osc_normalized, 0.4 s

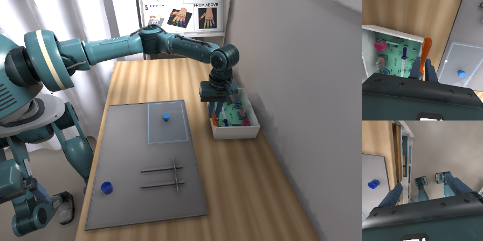R 413 54 92, 0 0 -100, 0 -100 0, 110. L 349 639 88, 0 -1 -100, -42 -91 1, 13. Base. Camera 737 307 565, -62 33 -72, 46 89 1

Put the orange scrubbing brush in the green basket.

[0.000, 0.000, 0.000, 0.000, 0.000, 0.000, -1.00, -0.087, 0.494, -0.003, 0.005, 0.000, -0.032, 0.87, 0.000, 0.000, 0.000]
